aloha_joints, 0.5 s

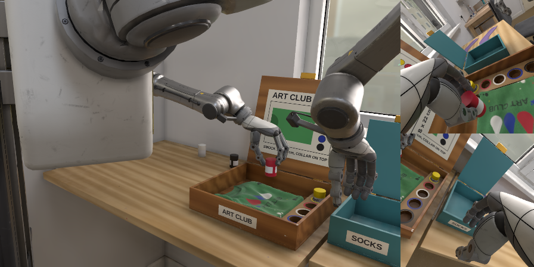R joints 103 41 -116 117 -138 48 -74, 542 -71 177, 0 0 -100, 95 30 0, 49, tips 13 18 134, 25 84 135, 7 83 135, -11 84 131. L joints 29 70 -54 117 50 -27 17, 594 263 139, 17 -16 -97, -69 68 -24, 28, tips 15 -28 134, 26 -72 135, 6 -73 135, -11 -67 132. Torso joints 797. Base. Camera -4 -558 471, 39 89 -25, 92 -40 2
[0.509, 1.215, -0.939, 2.046, 0.879, -0.465, 0.290, 0.27, 0.015, -0.028, 0.134, 0.026, -0.072, 0.135, 0.006, -0.073, 0.135, -0.011, -0.067, 0.132, 1.804, 0.723, -2.031, 2.036, -2.408, 0.842, -1.293, 0.47, 0.013, 0.018, 0.134, 0.025, 0.084, 0.135, 0.007, 0.083, 0.135, -0.011, 0.084, 0.131, 0.797, 0.000, 0.000, 0.000]

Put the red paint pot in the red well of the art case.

[0.860, 1.035, -1.189, 1.813, 1.390, -0.434, -0.221, 0.12, 0.012, -0.041, 0.131, 0.025, -0.066, 0.133, 0.006, -0.068, 0.134, -0.011, -0.067, 0.132, 1.804, 0.723, -2.030, 2.038, -2.408, 0.843, -1.292, 0.47, 0.013, 0.018, 0.134, 0.025, 0.084, 0.135, 0.007, 0.083, 0.135, -0.011, 0.084, 0.131, 0.797, 0.000, 0.000, 0.000]
